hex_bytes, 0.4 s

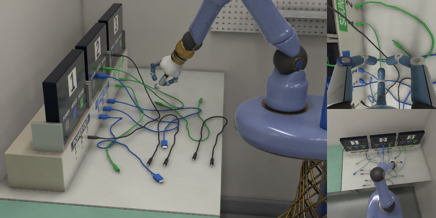R -19 737 1810, -50 80 34, 60 60 -52, 24, tips 0 -20 133, 17 10 133, -17 10 132. Base. Camera 1645, 0 42 91, 100 -1 0

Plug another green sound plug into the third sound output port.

9509FE9607479A1960D54800800800800800800800800800800800800
